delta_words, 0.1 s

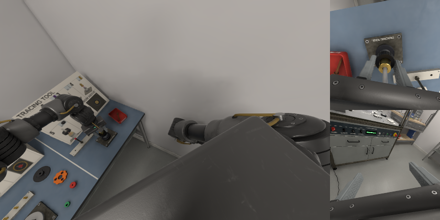R 402 655 -73, 39 36 -85, -67 -51 -53, 110. L -405 655 302, 0 100 0, -73 0 -69, 42. Camera 734, 0 81 59, 100 0 0

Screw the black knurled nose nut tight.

R right 0 tipaway 0 L right 1 cw 21 close 13
